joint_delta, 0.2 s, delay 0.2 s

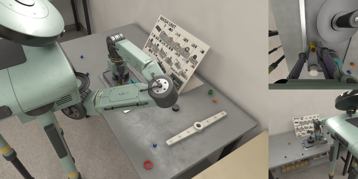R joints 45 106 -70 138 -63 91 6, 480 142 72, -2 0 -100, 100 0 -2, 21. Torso joints 616. Base. Camera 134 -634 824, 36 63 -69, 87 -50 0

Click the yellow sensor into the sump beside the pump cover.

R500498493504493496501493
